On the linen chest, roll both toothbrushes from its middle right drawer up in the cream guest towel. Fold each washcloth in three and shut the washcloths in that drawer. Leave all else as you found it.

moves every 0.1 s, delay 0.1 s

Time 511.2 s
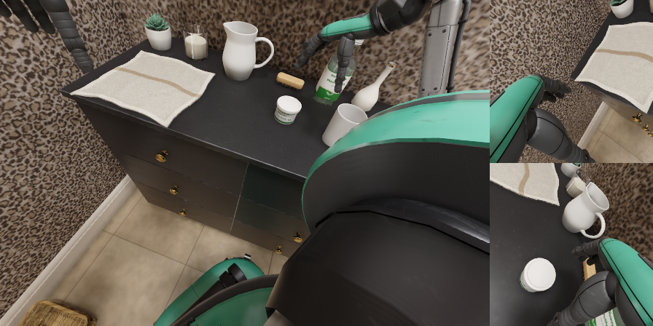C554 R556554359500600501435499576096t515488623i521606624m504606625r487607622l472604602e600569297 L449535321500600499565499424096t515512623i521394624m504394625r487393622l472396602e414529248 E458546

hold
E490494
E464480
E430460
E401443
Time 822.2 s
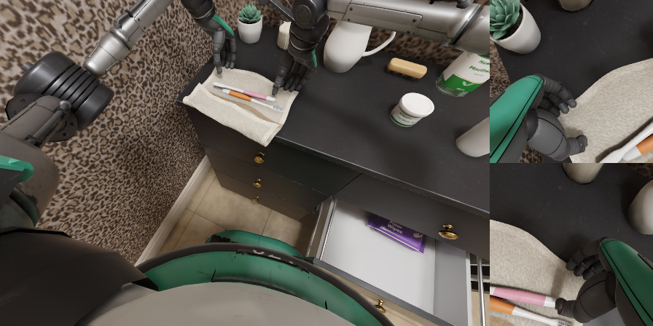C564 R522592358466591477547537580043t515518625i521576625m504575625r487576621l472579609e585531286 L485595382496591460453463420042t515482624i521424625m504426625r488425621l473421610e429554312 E514555

R508501512501498500500m500503500r500502501 L504502508501498499500m500495501r500497500
R507501512501498500500 L504502508501498499500
R507501512501498499500 L504502508500498500500r500497501
R508501512500498499500m500503501 L505502508500498500500m499495501
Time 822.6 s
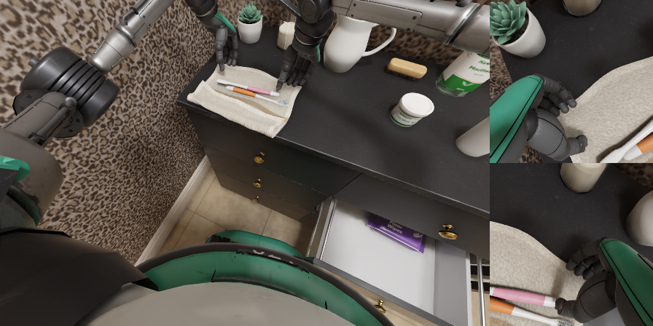C564 R525592363467592477545536582043t515518625i521576625m504576625r487576622l472579609e584532286 L487595385498592461455464418043t515482624i521424625m504425625r488424621l473421610e432553313 E514555

R508501512500498500500 L504502508500497500500
R508501511501498500500 L504503508
R508501511501498500500 L504503508501498499500m500495502
R508501512r500502500 L504503508501498499500r499497500
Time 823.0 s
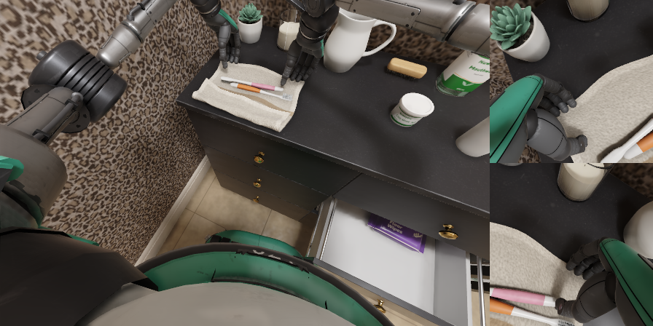C564 R528592367469592477542535583044t515518625i521576625m504576625r488576622l472579609e583532287 L489595388499592461457464417043t515482624i521424625m504424625r488424622l473421610e436551315 E514555

R508501512500498500500 L504503508500498500500
R507501511m500502501 L504503508500498500500
R506501510501499500500 L503503507500498500500
R505501508501499500500r499502500 L502503505500498500500m499495501
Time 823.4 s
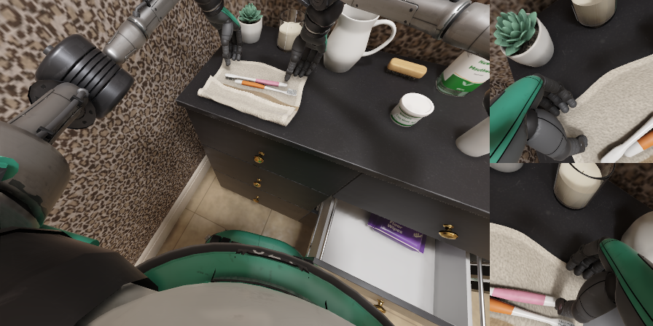C564 R531592372469592476540535584044t515518625i521576625m504576625r488577622l472579609e580533288 L491595391501592462459466415043t515482624i521424625m504425625r487423621l473421610e439550316 E514555

R504501506 L501503504r500498501
Rm500502501
L500503501m499494501
Rr500501500
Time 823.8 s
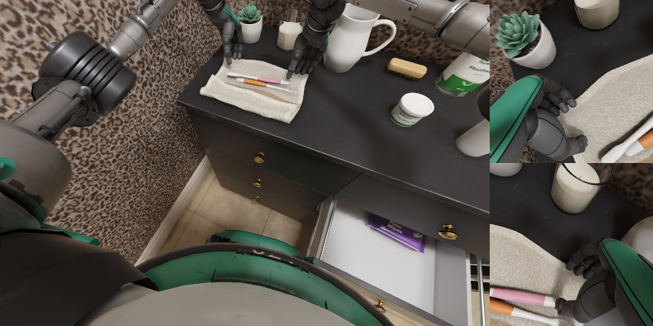C564 R532592374469592477539535585044t515517625i521576625m504576626r487577621l472579609e579533288 L491595392501593462460466415044t515482624i521424625m504424625r487423622l473421610e441549316 E514555

Lr500499500
Lt500499500m500498501r500502500l500501500
Rr500500501 L500501500501501499500t501494500i500503500m500501500r500506500l500506500
L499498500503502498500t500498500i500502500m500502500r500502500l500501500
L499493500505504496500t500497500i500502500r500505500l500505500
Rm500503500 L499489499507506495500t500491498i500505499m500504499r500504500l500504500
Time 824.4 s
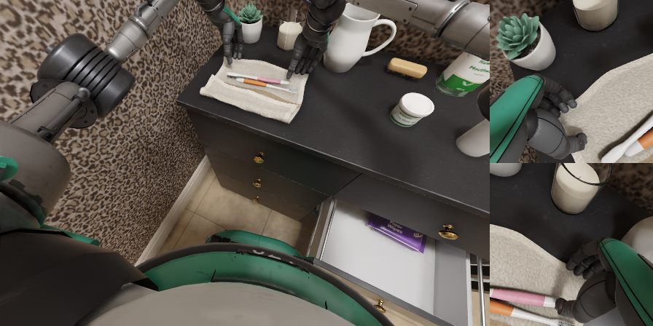C564 R532592373469592477539534585043t515517625i521576625m504575626r488576622l472579609e579533288 L491594392502593464459468415039t515479624i521426625m504425625r487427622l473425610e439550315 E514555

R499499499r499502500 L500490498508507494500t500497500i500504500m500505500r500503500l500503500
R499496499500500500500t500499500i500501500m499504500l500501500 L499492499509508493500t500496499i500503500m500502500r500503500l500503500
R498492498r500502500e501492501 L500496500510508492500t501488497i500507499m500503499r500503500l500503500
R497489498 L501498499509509492500t500498500i500503500m500504500r500503500
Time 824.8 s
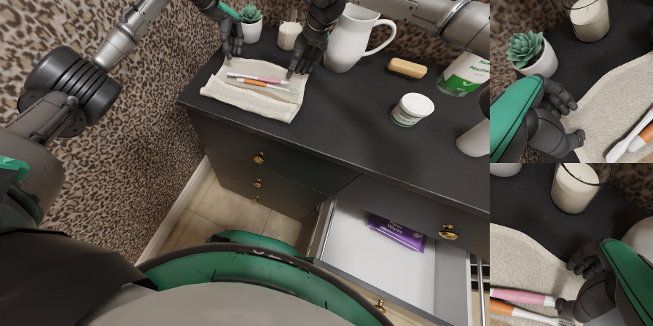C564 R532592373470592477540534585044t515517625i521576625m504577625r487577622l472579609e579533288 L491591392507596475448482416030t515475624i521430625m504429625r487430622l472428610e432553313 E514555

R495489497m500499500 L503500499509509492500t500501501i500503500
R494491497t500499500i500501500l500501500 L505500500509509492500t499503502i500502501m500503501r500503500l500503500
R492494497 L507501500509509492500t500501500i501500500m500499500r500502500
R490496497500499499500t500499500 L507501501509509492500t501492498i500504499m500502499r500503500l500504500
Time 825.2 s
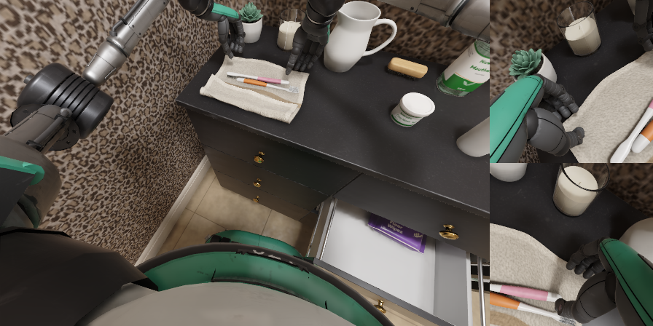C564 R530588372470592477540534585046t515517625i521577625m504578626r487578622l472580609e580530288 L493590392515598486437499423023t515472624i521434625m504433625r487434622l472431610e427558310 E514555

R487498497 L507501501509509492500t500500501i500502500m500502500e494507495
R485498498t500499500i500501500m500501500r500501500l500501500 L507501500509509492500t500499501i500503500m500504500r500503500l500503500
R484499498499499500500 L507501499509509492500t499500502i500502501m500504501
R484498498t500499500i500501500l500501500 L507502499508509492500t500497500i500503500m500504500r500502500l500502500
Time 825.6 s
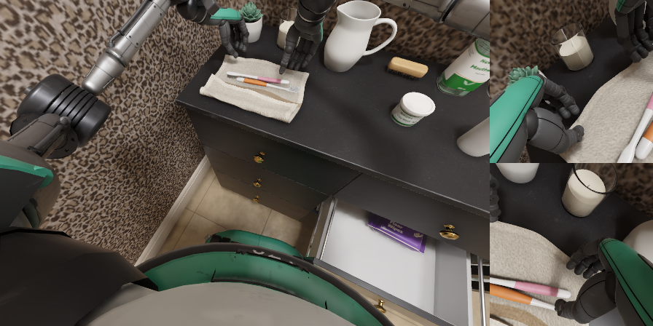C564 R525586371471593477539534585047t515516625i521578625m504578626r487579622l472580609e577529289 L496590393525597496428516432018t515469624i521437625m504435625r487437622l472436610e424561307 E514555

R484499498500499500500t500499500 L508505498508510491500t500495499m500501500
R485499499 L507509498507510491500t501491497i500505499m500502499r500501500
R486501500500499499500 L507512498506509492500t500499500i500501500m500501500r500501500
R488503500 L506513498505508494500t500497500i500501500
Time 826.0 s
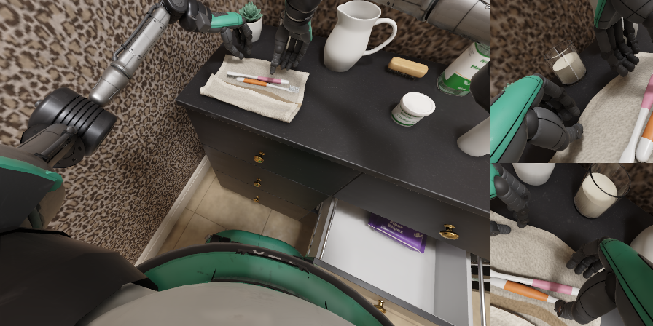C564 R518586370471593476538534586049t515515625i521579625m504579626r487579622l472581609e573529290 L499592392537593503423533446010t516464623i521441625m504438625r487439622l472437610e425565305 E514555

R488505499500499500500 L505512498504506495500t500495499i500502499m500502500
R490507500 L503507499503504496500t499503500i500499500m500501500
R490508500500499500500 L502504498t499505501
R492508500 Lt499508502
